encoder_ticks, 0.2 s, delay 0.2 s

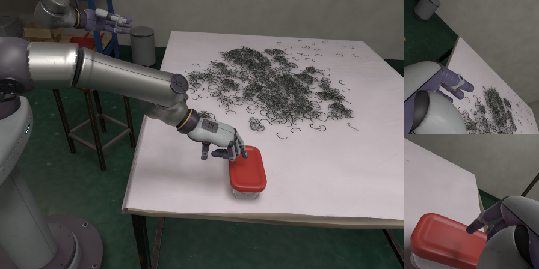R joints -4 55 62 105 -26 -103, 758 -192 98, 29 5 -95, 90 -35 26, 65, tips 16 -13 136, 27 101 141, 5 36 99, -11 31 88. L joints -18 10 133 68 -66 50, 479 317 294, 99 0 -17, 6 -94 34, 106, tips 17 12 136, 28 -115 137, 6 -116 138, -18 -116 134. Camera 592 -748 635, 13 77 -63, 99 -13 5
2007,2669,2757,3248,1755,872,65,16,-13,136,27,101,141,5,36,99,-11,31,88,1841,2163,3560,2825,1296,2617,106,17,12,136,28,-115,137,6,-116,138,-18,-116,134

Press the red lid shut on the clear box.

1968,2523,3017,2942,1708,1249,71,16,-13,136,28,113,138,5,36,98,-11,30,87,1841,2163,3560,2826,1296,2617,106,17,12,136,28,-115,137,6,-116,138,-18,-116,134
